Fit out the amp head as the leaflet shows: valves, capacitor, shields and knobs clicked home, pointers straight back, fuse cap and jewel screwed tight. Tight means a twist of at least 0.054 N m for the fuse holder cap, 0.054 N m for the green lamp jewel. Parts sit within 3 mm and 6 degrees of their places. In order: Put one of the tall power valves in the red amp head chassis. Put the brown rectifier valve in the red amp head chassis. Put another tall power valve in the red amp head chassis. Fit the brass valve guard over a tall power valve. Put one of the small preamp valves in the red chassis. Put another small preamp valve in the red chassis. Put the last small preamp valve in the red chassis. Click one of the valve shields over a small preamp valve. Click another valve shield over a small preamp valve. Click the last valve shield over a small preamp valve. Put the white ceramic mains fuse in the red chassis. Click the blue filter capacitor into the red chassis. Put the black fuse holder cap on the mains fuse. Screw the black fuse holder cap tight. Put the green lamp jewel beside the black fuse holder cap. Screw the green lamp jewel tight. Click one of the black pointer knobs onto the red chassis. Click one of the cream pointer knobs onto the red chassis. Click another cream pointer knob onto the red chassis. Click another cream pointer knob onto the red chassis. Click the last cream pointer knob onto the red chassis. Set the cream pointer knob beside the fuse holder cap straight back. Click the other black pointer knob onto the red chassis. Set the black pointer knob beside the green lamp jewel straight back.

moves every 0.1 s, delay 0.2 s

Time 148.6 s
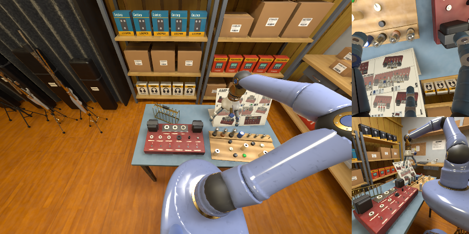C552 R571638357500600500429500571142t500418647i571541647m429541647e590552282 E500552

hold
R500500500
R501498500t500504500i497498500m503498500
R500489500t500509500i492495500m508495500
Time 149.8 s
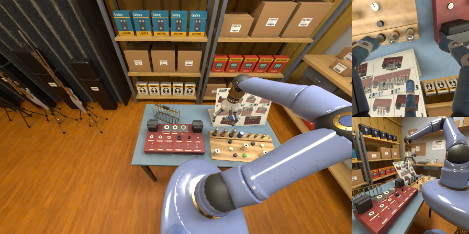C552 R571642357500600500430500571104t500437647i551529647m449529647e592554283 E500552

R500522499t500508500i490494500m510494500
R500521500t500508500i490494500m510494500
R500520500t500508500i490494500m510494500
R500520500t500509500i489494500m511494500
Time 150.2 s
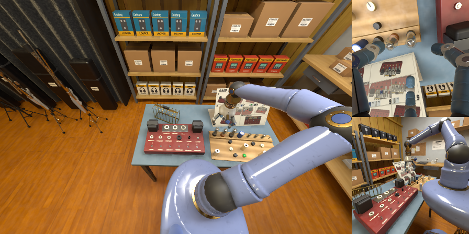C552 R571652357501600499430501571079t500447647i539523647m461523647e594557286 E500552

R500518500500500500500t500512500i495497500m505497500
R500510500t500512499i495497499m505497499
Rt500512500
Rt500505498i490494497m510494497
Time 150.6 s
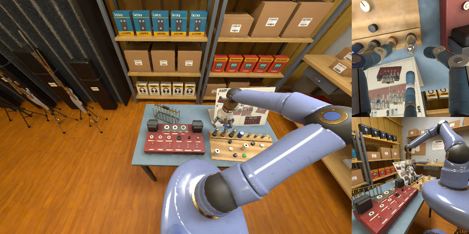C552 R571660357501600499429501571055t500460647i529517647m471517647e595560289 E500552

Rt500499500i499500500m501500500
Rt500503500i498499500m502499500
Rt500513497i490494496m510494496
Rt500502500i502501501m498501501
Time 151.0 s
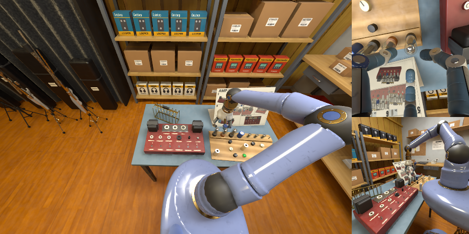C552 R571660357501600499429501571043t500466646i524514646m476514646e595560290 E500552

Rt500498501
hold
hold
R500511500
